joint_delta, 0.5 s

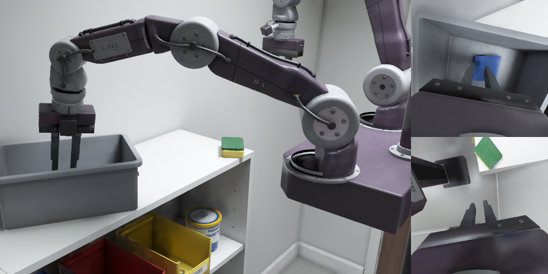R joints 1 8 107 0 64 -95, 379 -192 183, 0 0 -100, 100 6 0, 22. L joints 31 57 49 5 65 -65, 547 455 85, 19 2 -98, -52 -85 -11, 28. Torso joints 830. Camera -267 994 499, 58 -74 -34, -78 -62 3

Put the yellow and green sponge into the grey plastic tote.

R499501499500500501500 L466413504449579561500
